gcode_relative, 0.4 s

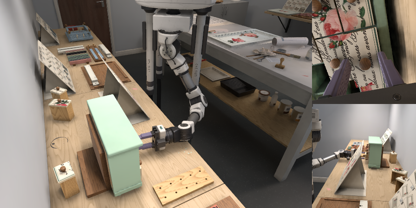R 770 -31 71, 54 -84 1, 0 -1 -100, 46. Base. Camera 1406 208 718, -81 -20 -55, -24 97 0

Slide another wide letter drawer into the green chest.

G91 G1 X2.4 Y-2.5 Z0.1 A0.0 B0.0 C0.0 S38.5
